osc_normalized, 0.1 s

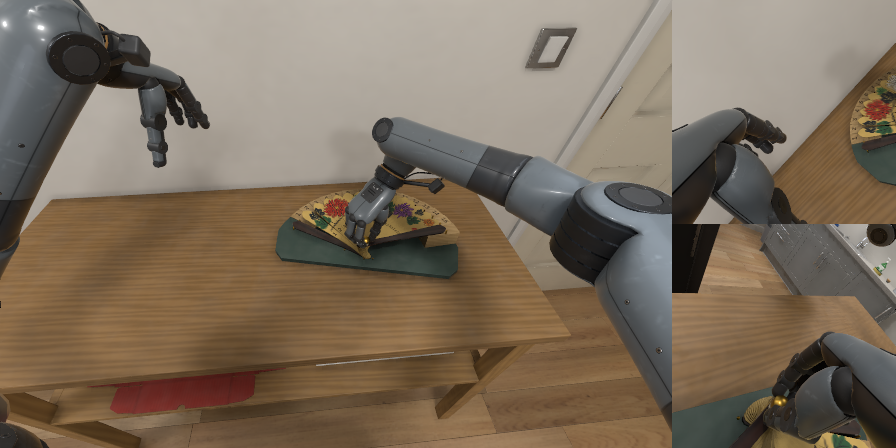R 587 7 80, 3 0 -100, -68 73 -2, 10, tips 21 34 125, 25 62 124, 6 59 124, -13 40 67. L 516 319 346, 0 0 -100, -100 0 0, 96, tips 17 13 122, 29 -106 123, 6 -107 125, -18 -107 121. Base. Head 8 45. Camera 130 12 581, 70 10 -71, 14 -99 0

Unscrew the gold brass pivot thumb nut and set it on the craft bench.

[0.000, 0.000, 0.006, 0.000, 0.000, 0.000, 1.00, 0.000, 0.000, 0.000, 0.000, 0.000, 0.000, 0.000, 0.000, 0.000, 0.000, 0.000, 0.000, 0.000, 0.000, 0.000, 0.000, 0.000, 0.000, -1.00, 0.000, 0.000, 0.000, 0.000, 0.000, 0.000, 0.000, 0.000, 0.000, 0.000, 0.000, 0.000, 0.000, 0.000, 0.000, 0.000, 0.000]
